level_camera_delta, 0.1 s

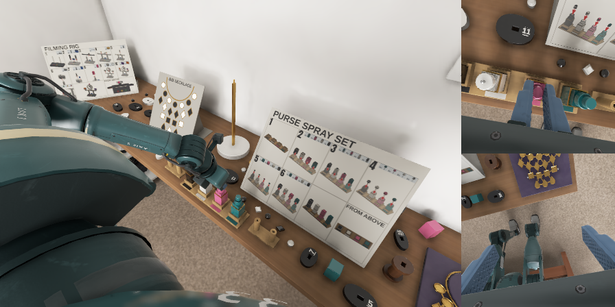R 410 211 10, 0 100 0, 74 0 -67, 110. L -31 516 439, 28 91 32, 76 0 -66, 14. Base. Head 42 42. Camera 623, 0 67 74, 100 0 0

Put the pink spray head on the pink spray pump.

R500500501500500500500 L499502500499500500486 B500500500 E500500
